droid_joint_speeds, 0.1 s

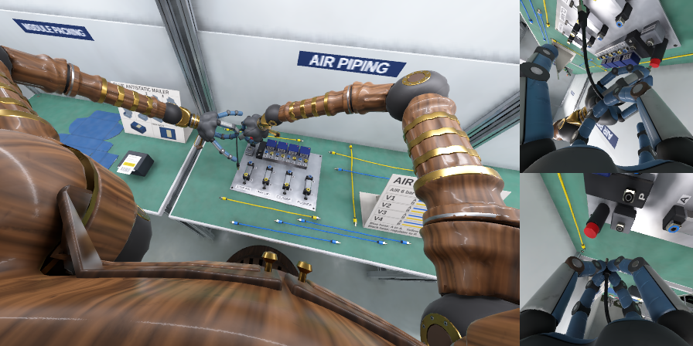R joints 4 91 -123 85 78 -22 -52, 706 257 159, 22 55 -80, -83 54 14, 10, tips 0 -14 177, 15 1 178, 0 15 177, -14 -1 177. L joints 65 105 -137 110 24 29 26, 621 266 246, 29 -80 -52, 15 57 -81, 0, tips 0 7 164, 115 0 177, -1 -10 164, -116 0 177. Torso joints 442. Base. Camera 103 21 869, 49 13 -86, 25 -97 0

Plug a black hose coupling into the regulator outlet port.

[-0.01, -0.34, 0.42, -0.51, 1.01, -0.83, -1.02, 1.00, 0.000, -0.016, 0.008, 0.018, -0.011, 0.019, 0.002, 0.026, 0.026, -0.035, 0.010, 0.026, -0.28, -0.20, -0.11, -0.65, -0.25, 0.75, 0.71, 1.00, 0.000, 0.000, 0.000, 0.000, 0.000, 0.000, 0.000, 0.000, 0.000, 0.000, 0.000, 0.000, 0.018, 0.000, 0.000, 0.00]
